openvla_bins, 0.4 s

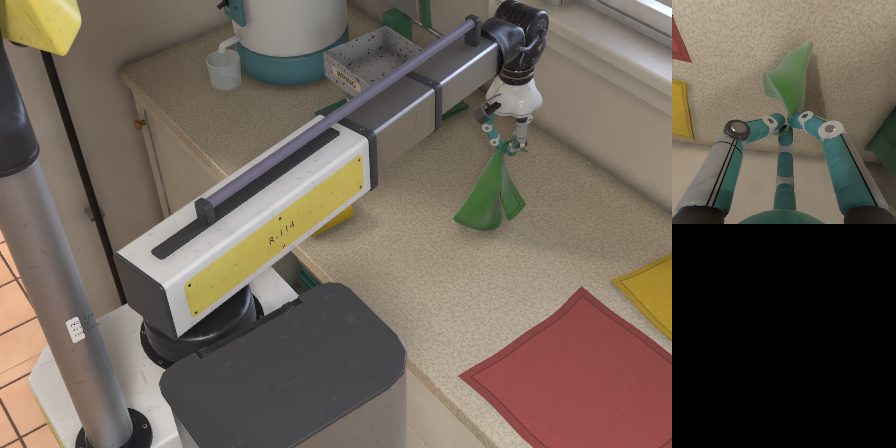R 312 -140 1660, 6 73 68, -24 -65 72, 5, tips 0 -8 146, 9 8 148, -9 8 147. Camera 2114, -6 -74 -67

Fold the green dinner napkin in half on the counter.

128 131 131 128 128 128 0 128 128 128 128 128 128 128 128 128
